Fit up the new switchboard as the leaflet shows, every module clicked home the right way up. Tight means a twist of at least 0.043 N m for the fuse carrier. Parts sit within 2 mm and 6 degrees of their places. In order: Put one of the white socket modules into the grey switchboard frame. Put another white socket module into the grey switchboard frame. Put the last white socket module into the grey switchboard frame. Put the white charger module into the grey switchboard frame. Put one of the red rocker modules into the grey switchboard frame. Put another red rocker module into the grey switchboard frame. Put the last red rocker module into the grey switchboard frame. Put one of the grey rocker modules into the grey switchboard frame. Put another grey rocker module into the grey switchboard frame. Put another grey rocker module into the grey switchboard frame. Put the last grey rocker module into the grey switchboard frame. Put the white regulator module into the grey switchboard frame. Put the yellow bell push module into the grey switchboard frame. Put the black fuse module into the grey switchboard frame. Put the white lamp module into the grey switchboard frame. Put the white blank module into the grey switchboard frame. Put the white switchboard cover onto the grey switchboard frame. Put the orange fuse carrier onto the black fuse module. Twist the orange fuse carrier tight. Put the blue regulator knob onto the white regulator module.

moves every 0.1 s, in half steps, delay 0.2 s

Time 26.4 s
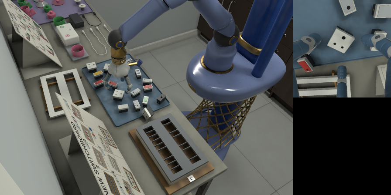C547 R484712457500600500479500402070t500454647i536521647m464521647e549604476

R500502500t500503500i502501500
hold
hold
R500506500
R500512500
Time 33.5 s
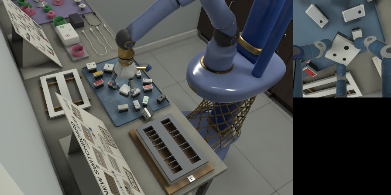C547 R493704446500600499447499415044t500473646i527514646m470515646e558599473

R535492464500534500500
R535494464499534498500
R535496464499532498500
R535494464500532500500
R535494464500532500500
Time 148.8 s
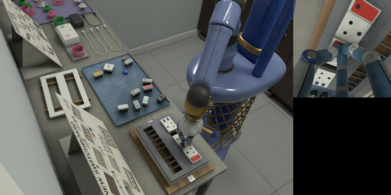C547 R551711386500600500411500455000t500493647i506503648m494503648e577603449

R500516500
R500516500
R500514500
R500514500
R500518500
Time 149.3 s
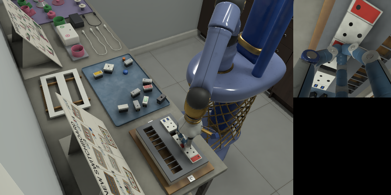C547 R551713386500600500411500455000t500493647i506503647m494503647e577604448

R500500500
hold
hold
hold
hold
hold
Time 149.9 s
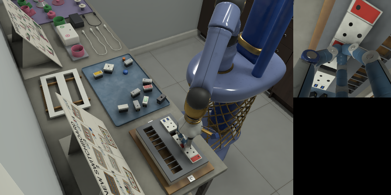C547 R551713386500600500411500455000t500493647i506503648m494503647e577604448

R499488507
R497476514
R491472530t500506497i492496495m508496495
R482474549500502500500t500502498i497499497m503499497
R473478565t500494500i506504499m494504499
R469484576t500499500i501501499m499501499
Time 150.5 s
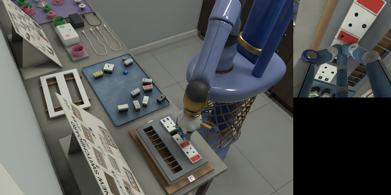C547 R549708391500600500411500455000t500493647i506503648m494503648e577601452

R467488581t500494500i505503500m495503500
R466490584503502501500t500498500i503501500m497501500
R468494583t500492500i507504500m493504500
R471496580t500488500i511506500m489506500
R471498580500502500500
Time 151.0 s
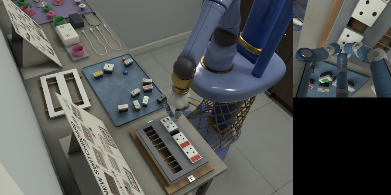C547 R541704413500600500410499456009t500487647i511506646m489506646e578593465

R469500580
R469502580
R469504582
R471506581502502499500
R471506580
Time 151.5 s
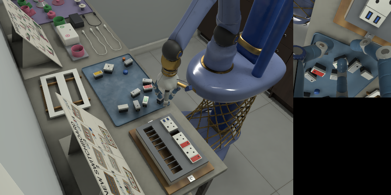C547 R532705435500600499410499457032t500476647i521512647m479512647e578588476

R471508580
R470512578501502502500
R467518577
R470524573
R475530560
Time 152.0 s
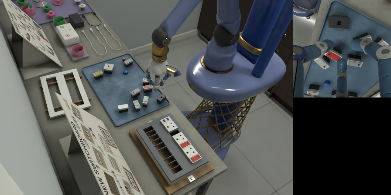C547 R524707458499600499409499459032t500476647i521512647m479512647e577587484

R483532542
R490528522503502501500
R495522509
R498512501
R500504500500500500500
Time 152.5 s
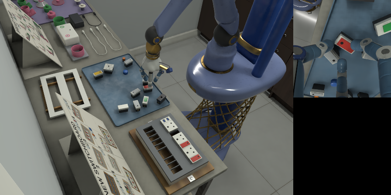C547 R519715470499600500409499459032t500476647i521512647m479512647e570589485

hold
hold
R500504500
R500508500
R499514498
R499516498
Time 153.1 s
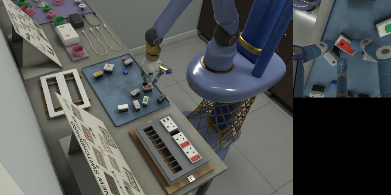C547 R519717470499600500409499459032t500476647i521512647m479512647e568590485

R497516499
R498516501
R500512500
R502508499
hold
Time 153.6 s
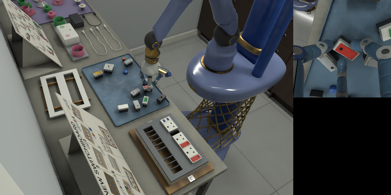C547 R518721470499600500409499459032t500476647i521512647m479512647e565592483

hold
R500500500t500503500i497499500m502499500
Rt500505500i496498500m504498500
Rt500505500i496498500m504498500
Rt500505500i496497500m504498500
Rt500501500i499500500m505497500
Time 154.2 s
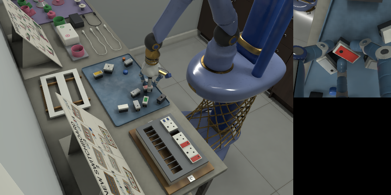C547 R519722470499600500409499459029t500478647i519511647m480511647e564593483

Rt500503499i496498498m504498498
Rt500506497i492495496m508496496
Ri491495495
Rt500506497
Rm507496496
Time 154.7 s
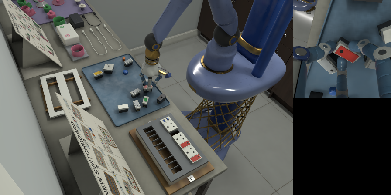C547 R519722470499600500409499459023t500481647i518510647m483510647e564593483

Ri491496496
Rm508496496
hold
Rt500504498i493496497m506497497
Rt500501499i498499499m502499499
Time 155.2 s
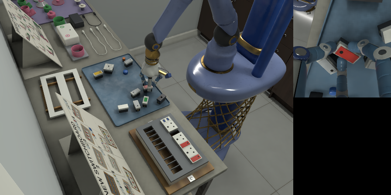C547 R519722470499600500409499459022t500482646i517510646m483509646e564593483

Rt500499500i501500500m499500500
Rt500499500i501501500m499501500
Rt500498500i501501500m499501500
Rm499501500
hold
R500502500
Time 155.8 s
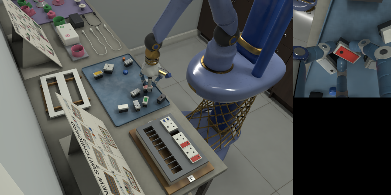C547 R519722470499600500409499459026t500480646i519511646m481510646e564593483

R500504500t500501500i498499500m502499500
Rt500504500i496498500m504498500
hold
Rt500503501i501500500m500501500
Rt500501500i497498499m503499499
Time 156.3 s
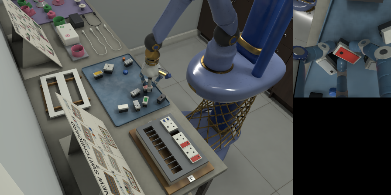C547 R519723470499600500409499459025t500480646i518510646m482510646e563593483

Rt500504498i492496496m508496496
Rt500506497i489494495m511494495
Rt500506497
Rm509495496
Ri490496496
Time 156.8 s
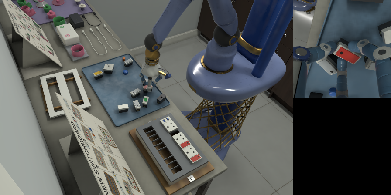C547 R519723470499600500409499459022t500482646i517509646m483509646e563593483

hold
R500498500
R500486500
R500472500
R502456499
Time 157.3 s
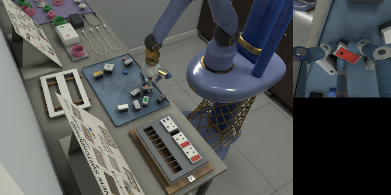C547 R519723470499600500409499459021t500482646i517509646m483509646e564593483

R501444493499500498500
R507446475
R516454454500498500500
R523466441500496500500
R526476433499496498500
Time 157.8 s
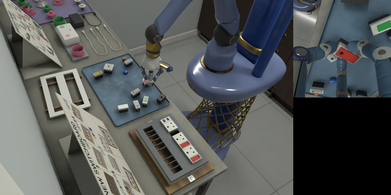C547 R519711467500600499409499459021t500482646i517509646m483509646e572588486

R528482427499494498500
R528488427500494500500
R529492429500496500500
R526494428499496498500
R527496426499496498500
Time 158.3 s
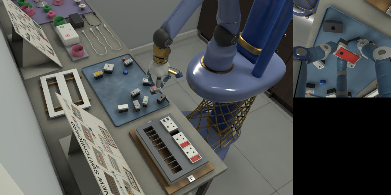C547 R527704448500600500411500455021t500482646i517509646m483509646e578587482

R529498425498496501500m510497496
R530500427498496501500
R531500429499496498500
R531500429499494498500
R533502428498494501500
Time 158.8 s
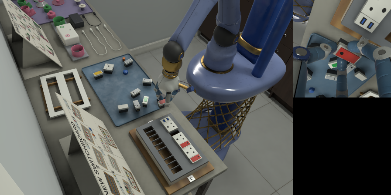C547 R535703428500600500412500452021t500482646i517509646m483509646e578589474

R531506429498496501500
R525508431498496501500i489497495m509496496
R519512442
R517514458497498499500
R510514476
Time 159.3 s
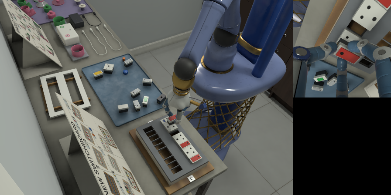C547 R543704408500600500415500448021t500483646i517509646m483509646e577593464

R501514493500498500500
R499508498
hold
R500500500498500501500
hold
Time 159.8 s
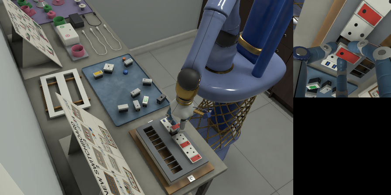C547 R545708401500600500415500447021t500483646i516510646m483509646e576596459

hold
hold
R500500504500502500500
R498502505500504500500i490497496m510497496
R499504503
R498506501
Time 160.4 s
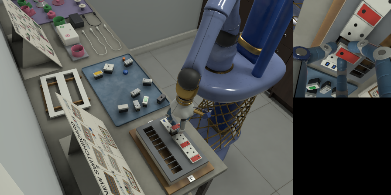C547 R545708402500600499415499447021t500483646i516510646m483509646e576596460

R500508500
R501508502
R501506502
R500506500
R500508500
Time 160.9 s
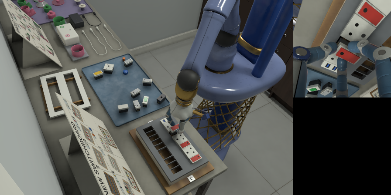C547 R545710402500600499414499448021t500483646i517510646m483509646e576597459

R500508500
R500508500
R500508500
R500508500
R500508500t500501499i493499497m507498497
